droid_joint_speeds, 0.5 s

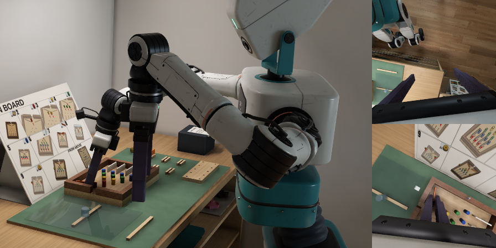R joints 84 44 -92 95 -107 76 54, 554 -218 49, 26 0 -97, -1 -100 0, 10. L joints 121 72 -88 110 -69 115 -137, 359 361 289, 0 0 -100, 0 100 0, 128. Torso joints 329. Base. Camera 280 1494 733, 0 -96 -27, -100 -2 7

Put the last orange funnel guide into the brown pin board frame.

[0.09, 0.41, 0.11, 0.20, 0.22, 0.03, -0.72, 0.87, 0.00, 0.00, 0.00, 0.00, 0.00, 0.00, 0.00, 0.00, 0.000, 0.000, 0.000, 0.000]
